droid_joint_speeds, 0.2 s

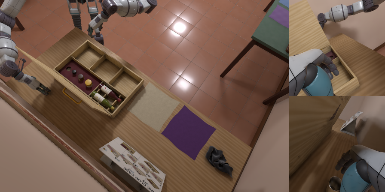R joints 74 44 -45 71 90 -62 -27, 848 -304 896, -8 23 -97, 77 63 9, 70, tips 21 12 153, 30 103 155, 6 103 155. L joints 54 53 -29 138 77 -79 11, 472 119 1021, -14 -10 -98, -57 82 0, 59, tips 21 -18 153, 30 -98 154, 5 -98 155. Torso joints 481. Base. Camera 1560 218 2197, -38 14 -91, 18 98 8

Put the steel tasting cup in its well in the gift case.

[0.04, 0.03, -0.11, -0.01, 0.08, 0.07, -0.03, 0.41, 0.000, 0.000, 0.000, 0.000, 0.000, 0.000, 0.000, 0.000, 0.000, 0.01, 0.00, 0.00, 0.01, 0.00, -0.01, 0.01, 0.50, 0.000, 0.000, 0.000, 0.000, 0.000, 0.000, 0.000, 0.000, 0.000, -0.003, 0.000, 0.000, 0.00]
